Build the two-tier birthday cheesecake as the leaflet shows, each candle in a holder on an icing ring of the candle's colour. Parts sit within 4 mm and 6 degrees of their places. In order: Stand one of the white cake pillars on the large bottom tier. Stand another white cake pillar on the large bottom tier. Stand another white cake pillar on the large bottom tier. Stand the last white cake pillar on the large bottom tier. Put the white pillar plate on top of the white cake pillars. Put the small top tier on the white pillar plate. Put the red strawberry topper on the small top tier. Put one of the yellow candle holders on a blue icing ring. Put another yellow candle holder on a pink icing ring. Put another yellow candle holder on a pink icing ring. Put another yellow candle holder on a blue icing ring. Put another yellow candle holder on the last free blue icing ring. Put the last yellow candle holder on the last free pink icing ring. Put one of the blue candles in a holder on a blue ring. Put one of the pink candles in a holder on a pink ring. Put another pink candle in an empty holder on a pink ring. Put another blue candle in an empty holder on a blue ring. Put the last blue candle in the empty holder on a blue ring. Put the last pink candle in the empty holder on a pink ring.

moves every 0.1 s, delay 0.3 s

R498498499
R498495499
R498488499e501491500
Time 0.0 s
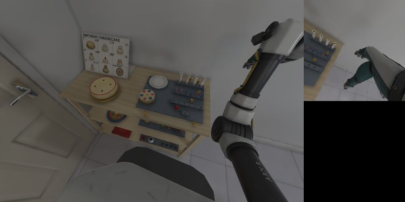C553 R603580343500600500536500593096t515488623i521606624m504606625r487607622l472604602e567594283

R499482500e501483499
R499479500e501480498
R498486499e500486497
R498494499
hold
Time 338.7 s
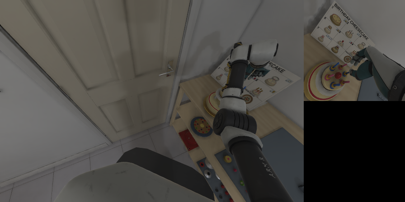C553 R628604364508600500585493553016t515531624i524562625m506562625r491540566l478540559e567588287

R496497506499480501500
R495497506499480502500
R496497506500480502500
R496497506500480502500
R496498506499481502500
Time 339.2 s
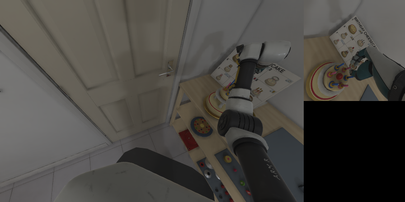C553 R626604368505600501561496579016t515531624i524562625m506562625r491540566l478540559e571587286

R495499506499481502500
R496502505500484501500
R496506503500487501500
R497511501500491501500
R497512500500495501500
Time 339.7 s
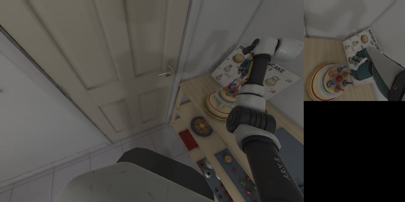C553 R625604372501600500529500596016t515531624i524562625m506562625r491540566l478540559e576581286

R497508499500498500500
R498502499
hold
hold
hold
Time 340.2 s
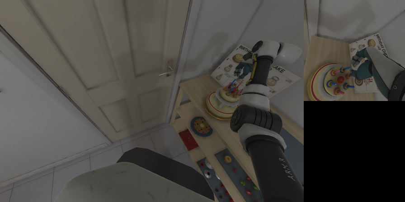C553 R624609373500600500515500599016t515531624i524562625m506562625r491540566l478540559e578580286

R498503499
R498508499
R498513499
R498514500500499500500
R498512500
R498508499
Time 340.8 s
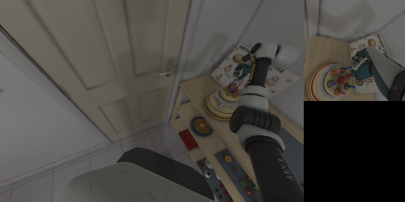C553 R624611373500600500515500599016t515531624i524562625m506562625r491540566l478540559e578582285

hold
hold
R499498499
Rt500504500i500496500m500495500
hold
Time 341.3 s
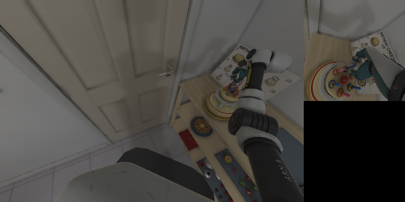C553 R623617373500600500514500599016t515531624i524562625m506562625r491540566l478540559e577583285

Ri500495500m500495500
Rt500504500i500495500m500495500
Ri500495500m500495500
Rt500503500i500495500m500495500
Rt500501500m500498500
